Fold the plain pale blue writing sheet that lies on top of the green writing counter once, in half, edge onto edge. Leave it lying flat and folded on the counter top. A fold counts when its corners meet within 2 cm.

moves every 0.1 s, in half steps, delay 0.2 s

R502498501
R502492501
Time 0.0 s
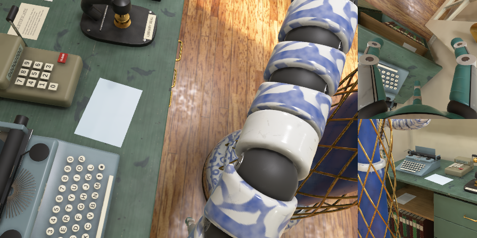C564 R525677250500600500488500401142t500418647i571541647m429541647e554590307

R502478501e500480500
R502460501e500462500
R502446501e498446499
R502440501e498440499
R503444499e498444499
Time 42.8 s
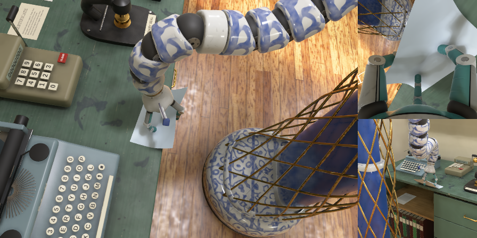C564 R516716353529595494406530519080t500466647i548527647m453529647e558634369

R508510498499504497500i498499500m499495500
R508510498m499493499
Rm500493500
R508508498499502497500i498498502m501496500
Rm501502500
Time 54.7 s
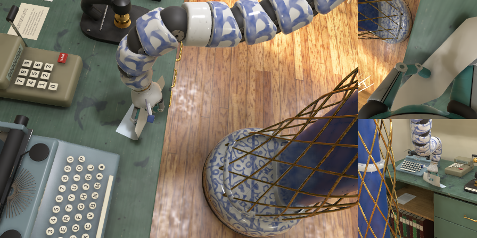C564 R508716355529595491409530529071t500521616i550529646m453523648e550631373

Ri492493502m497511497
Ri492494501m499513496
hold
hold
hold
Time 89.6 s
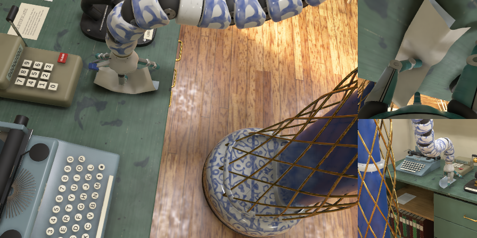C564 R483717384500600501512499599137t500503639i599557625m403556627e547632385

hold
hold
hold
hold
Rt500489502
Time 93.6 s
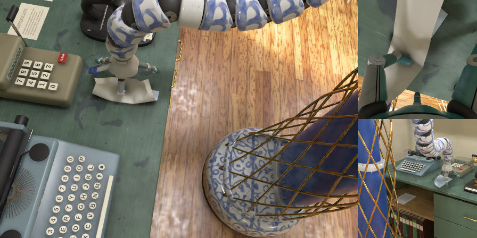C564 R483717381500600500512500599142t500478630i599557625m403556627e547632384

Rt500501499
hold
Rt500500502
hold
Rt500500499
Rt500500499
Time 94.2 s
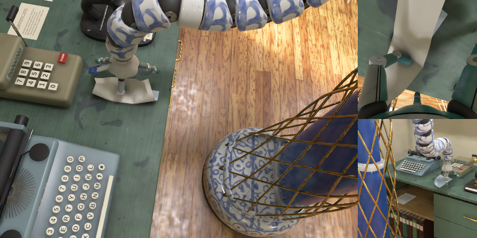C564 R483717381501600500512500599142t500478631i599557625m403556627e547632384

Rt500474515i474485520m526485519
Rt500444517m526485520
Rt500448512i476486517
Rt500466500
hold
hold
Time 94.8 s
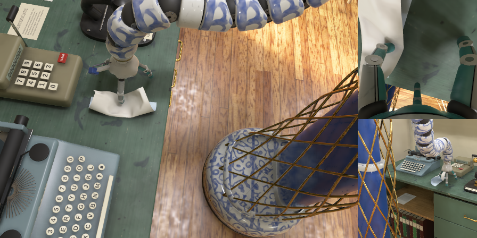C564 R483717381500600500512500599142t500430649i576544644m425543645e547632384

hold
hold
hold
R497494498504494500500
R492492498510486499500
R484486496516476500500
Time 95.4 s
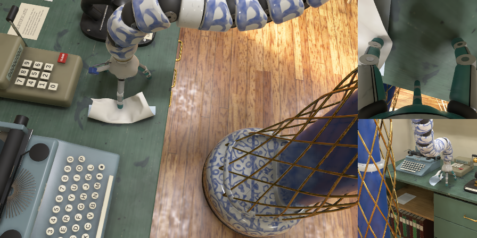C564 R483717381500600501511499599142t500418647i571541647m428541647e547632384

R479484493521468500500
R475480491522464501500
R476480489524462502500
R475482488524460502500
R476484489521458503500
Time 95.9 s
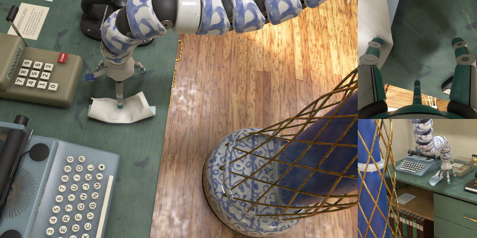C564 R479714381499599513491487599142t500418647i571541647m429541647e544630379

R475486488519458504500
R477488484516458504500
R477490484513456505500
R478492483510456506500
R479492484510456506500
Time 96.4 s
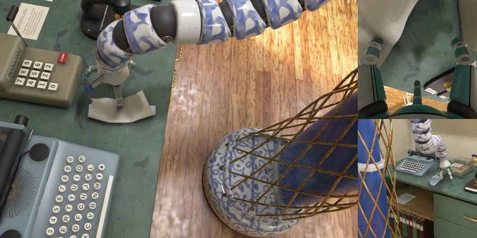C564 R474712379492597523467475591142t500418647i571541647m429541647e543629374

R480492482510456506500
R480492482509454505500
R481494477506454506500
R481494477506454506500
R483494477504454505500
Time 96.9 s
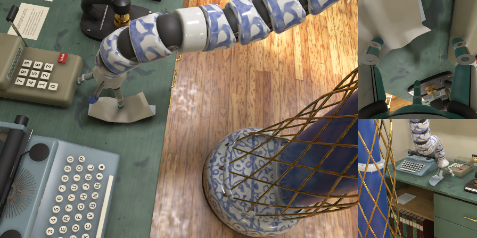C564 R469710376481595525442468575142t500418647i571541647m429541647e546630371

R486494476504454505500
R486496476501454505500
R486496476501454505500
R486496476502454504500
R489496475502454504500
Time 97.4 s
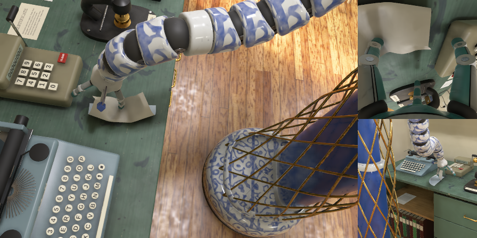C564 R465710371470594519421465550142t500418647i571541647m429541647e550633372

R492498474501454503500
R494498471501454503500
R495498472501456503500
R495498472499458502500
R498498476499460502500
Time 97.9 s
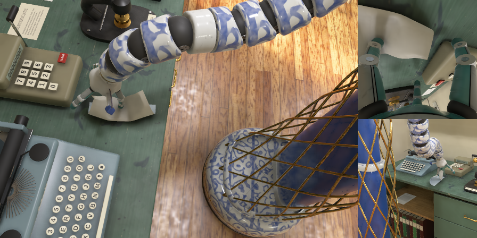C564 R463709365464593510410463523142t500418647i571541647m429541647e552634374

R500498479499468502500
R502500485500476500500
R501500489500486500500
R501498494500492500500
hold
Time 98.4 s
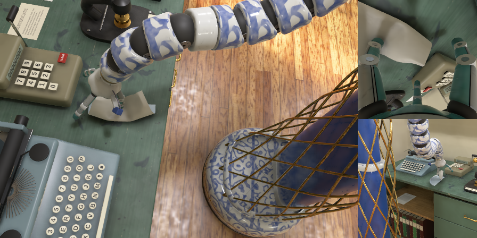C564 R462709362463593502407463505142t500418647i571541647m429541647e553635376

R501498498
hold
hold
hold
hold
R501498494500492500500
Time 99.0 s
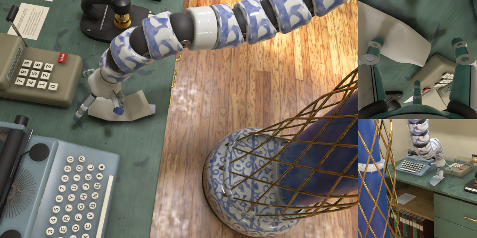C564 R462709361463593501407463503142t500418647i571541647m429541647e553635376

R502498488500482500500
R504498481500470500500
R504498477500462500500
R506498473499456502500
R507498472499454502500
R510498471499454502500
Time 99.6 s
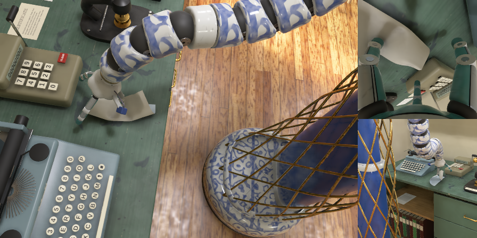C564 R462709358463593495408463488142t500418647i571541647m429541647e553635378

R510498471501454503500
R511498472499454502500
R512498475499452502500
R514498476499452502500
R517496475499452502500
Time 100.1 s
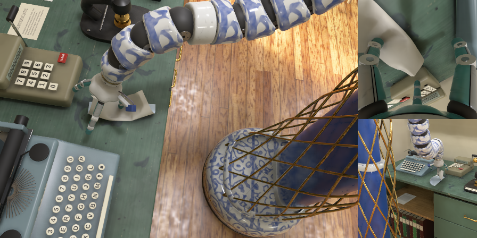C564 R464709353465592484417462460142t500418647i571541647m429541647e553635381

R518496476499454502500
R520496477499454502500
R523498481499454502500
R524498482497452501500
R524498482497452501500
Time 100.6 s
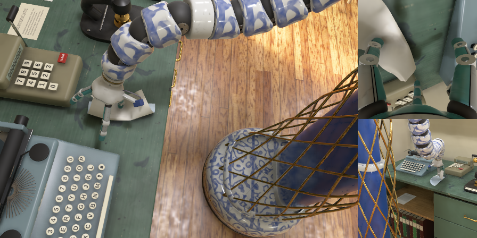C564 R467709348471592473434461436142t500418647i571541647m429541647e552635384

R523496483497454501500
R525496484497454501500
R526496487497454501500
R527496490497452501500
R527496493497452501500
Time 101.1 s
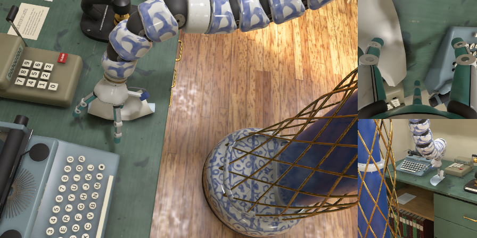C564 R472708344481591464458459419142t500418647i571541647m429541647e549634387

R528496495496454500500
R528496495495454501500
R525496496495456501500
R524496498496460500500
R520496498497468498500
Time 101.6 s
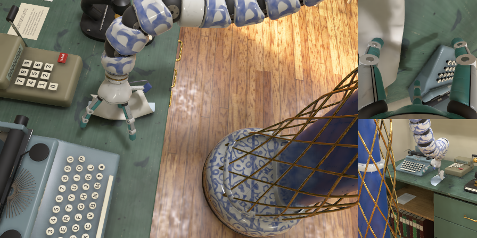C564 R478708343492590457486457411142t500418647i571541647m429541647e546633390

R515496497498476499500
R508496498498484499500
R505498499
hold
hold
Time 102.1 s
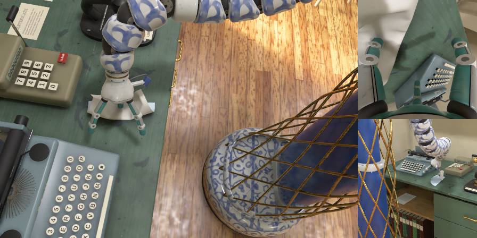C564 R481708343501589455503455411142t500418647i571541647m429541647e543631391

hold
hold
R502500501t500505500i495497500m506497500
R501500503t500512500i489494500m511494500
R501502505t500511500
R500500507499500502500t500509499i491495499m508495499
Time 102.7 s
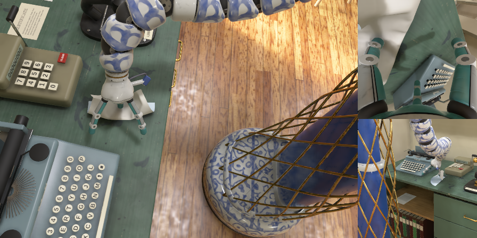C564 R481708343502589455503454411140t500421647i568539647m432539647e543631391

R500500507497500501500t500506499i491494499m509495499
R500500507t500505500i490494500m509495500
R500500507496500500500t500506500i489494500m510494500
R500500507496500500500t500507500i489494500m511494500
R502500508496500500500t500508500i489494500m510494500
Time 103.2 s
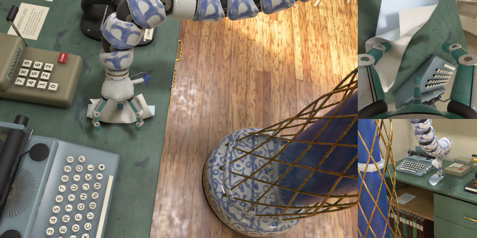C564 R481708345502589454503454411110t500435646i553531646m446531647e543632392

R502500508495500501500t500508500i490494500m510494500
R500500507493500500500t500508500i490494500m510494500
R500500509493500500500t500508500i490494500m510494500
R500500509493500500500t500509500i490494500m511494500
R500500509493500500500t500512500i490494500m511494500
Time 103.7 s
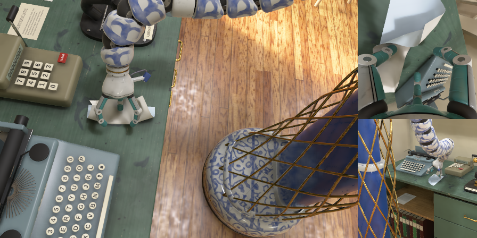C564 R481708347502587450503450414076t500448647i536521647m463521647e543632395

R501500510493500500500t500512500i490494500m511494500
R501500510493500500500t500512500i490494500m511494500
R501500510494500499500t500512500i491495500m506496500
R502500508491500500500t500512500i495497500m505497500
R500500507491500500500t500512500i497498500m504498500
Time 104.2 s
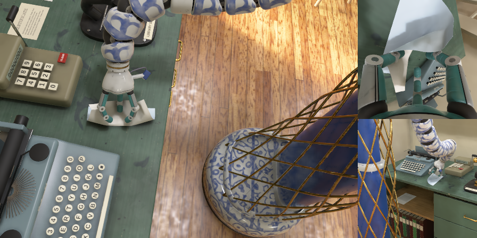C564 R481709349502584446504446416041t500465647i522513647m478513647e543633398

R501502510491500500500t500502499i496497498m505497498
R501502510493500500500t500509496i485491493m516491493
R502502508494500499500t500503499i496498498m504498498
R502502508494500499500t500511497i491495495m510494495
R502502508491500500500t500499503i508505504m492504504
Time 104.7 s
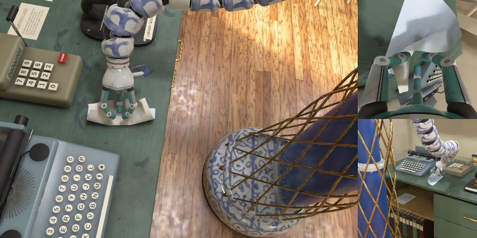C564 R481709350502581441503441419014t500479644i511506643m489506643e543633401

R502502508t500501500i499499500m502499500
R500502507493500500500t500496502i508505504m491505504
R500502509493500500500
R500502507494500499500
R502504508494500499500
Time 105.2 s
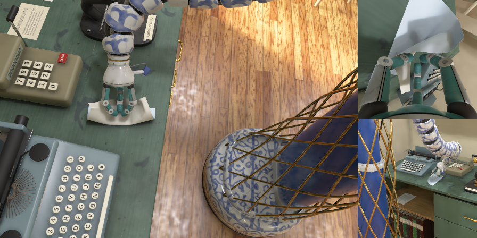C564 R481709352502578437503437423017t500481646i513508645m487507645e542633404

R503504506494500499500
R503504506
R501502505496500500500
R500502504
R500502504497500501500
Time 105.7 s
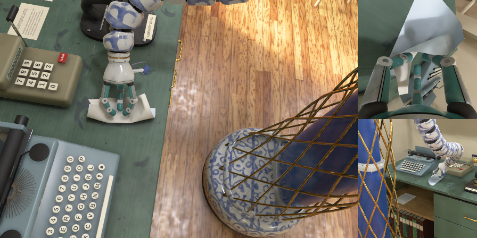C564 R481711354503575434503434425024t500480646i517510646m483510647e541633407

R500502504497500501500
R501502505
R501504505
R501504505
R501504505
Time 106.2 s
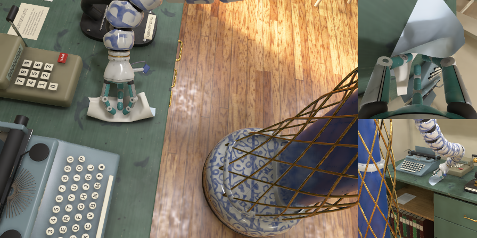C564 R481711355502573432503432427024t500480646i517510646m483510647e540633408

R501504505
R501504505
R501504505
R502504504
R502506504
